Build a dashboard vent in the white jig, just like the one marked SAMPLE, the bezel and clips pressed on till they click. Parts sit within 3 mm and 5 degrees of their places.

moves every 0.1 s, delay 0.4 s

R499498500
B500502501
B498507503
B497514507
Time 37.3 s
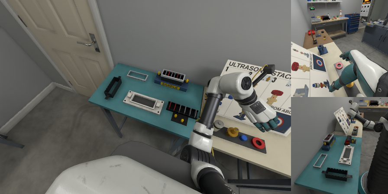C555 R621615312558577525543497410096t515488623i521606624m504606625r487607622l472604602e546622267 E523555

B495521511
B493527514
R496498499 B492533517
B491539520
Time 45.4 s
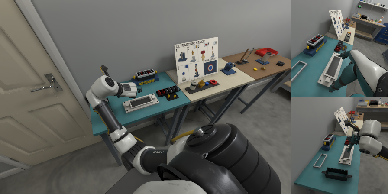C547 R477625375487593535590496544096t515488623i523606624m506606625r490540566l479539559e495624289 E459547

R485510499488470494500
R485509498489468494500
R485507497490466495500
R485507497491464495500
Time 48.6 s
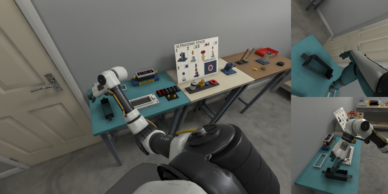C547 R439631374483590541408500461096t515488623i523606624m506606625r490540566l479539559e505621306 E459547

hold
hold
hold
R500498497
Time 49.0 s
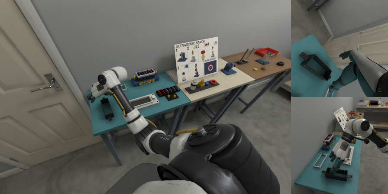C547 R438631374480588542409500458096t515488623i523606624m506606625r490540566l479539559e505621306 E459547

R500497497
R500497497
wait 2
R502510499500499500500t500503501i500496501m500496500
R504522500t500512501i500485501m500488500
R505528500500499500500m500488500
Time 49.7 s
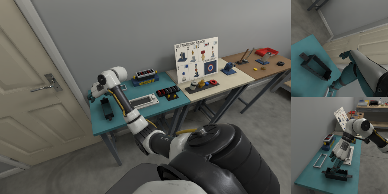C547 R438631373480588542409500458096t515488623i523606624m506606625r490540566l479539559e505621306 E459547

R503525499t500513500i501489500m500488500
R501519499t500509500m500495500
R501514498i500496500m500495500
R500507498i500499500m500499500
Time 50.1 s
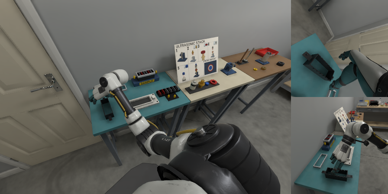C547 R439638374480589542410500457082t515498625i523593626m506596625r490540566l479539559e508623305 E459547

Rt500510500i499496500m500495500r500500498l500500499
Rt500501500i500499500m500497500r500500499l500499500
Rt500509500i500495500m500495500r500500499l500500499
Rt500496500i500501500m501499500r500500501l500500501
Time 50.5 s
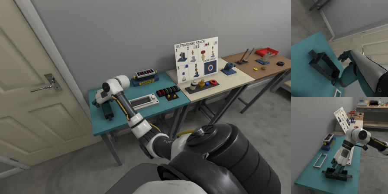C547 R439644374480588542410500457067t515506625i524588625m506590625r490540566l479539559e509625303 E459547

R500503499i500501500
R499511500
R499519500m500501500
R499521499501500500500
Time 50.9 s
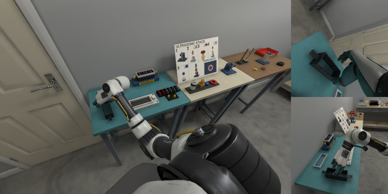C547 R439645374480588542410500457058t515512625i524585625m506586625r490540565l479539559e509625303 E459547

R500518498t500511500i500489500m500488500
R500512498
R499506499t500511500i500489500m500488500
Rt500499500i500499500m500499500
